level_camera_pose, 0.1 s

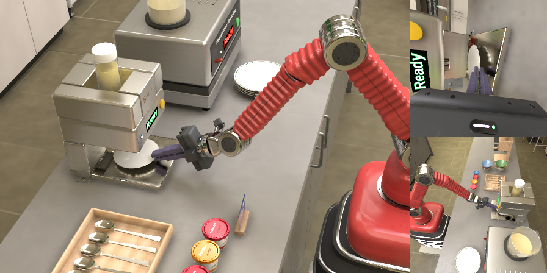R -203 1246 1411, -85 44 31, 41 90 -15, 4. Camera 1288, -3 64 77, 100 5 0
R449811603415544531541590485004

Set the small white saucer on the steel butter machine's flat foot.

R449812603416544530542590485019
